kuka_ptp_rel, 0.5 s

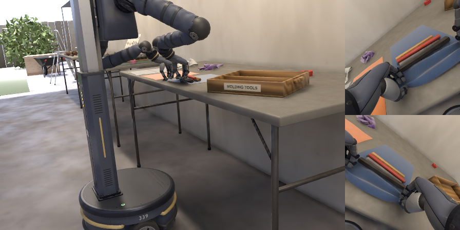R joints 54 41 -111 136 0 -91 109, 331 -103 836, 5 7 -100, 100 -2 5, 0, tips 14 45 122, 17 57 126, 4 53 124, -12 49 122, -28 50 109. L joints -19 14 -32 131 -18 -73 35, 341 90 814, 4 -7 -100, -100 2 -4, 10, tips 16 -37 122, 21 -61 124, 4 -64 124, -12 -62 122, -28 -64 109. Torso joints 738. Base. Camera -417 -1678 1086, 39 89 -25, 91 -42 -8

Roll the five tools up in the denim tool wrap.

R: PTP_REL {A1 -0.02, A2 0.02, A3 -0.02, A4 -0.04, A5 -0.04, A6 0.05, A7 0.01}
L: PTP_REL {A1 0.53, A2 -0.13, A3 0.18, A4 -0.63, A5 0.35, A6 0.17, A7 -0.09}
L: GRIP(0.6)
L: SET_thumb({thumb_x -0.3, thumb_y -2.5, thumb_z -0.9})
L: SET_index({index_x 0.3, index_y 3.6, index_z -0.7})
L: SET_middle({middle_x 0.1, middle_y 3.2, middle_z -0.6})
L: SET_ring({ring_x 0.0, ring_y 3.6, ring_z 0.3})
L: SET_little({little_x 0.3, little_y 4.3, little_z 0.0})
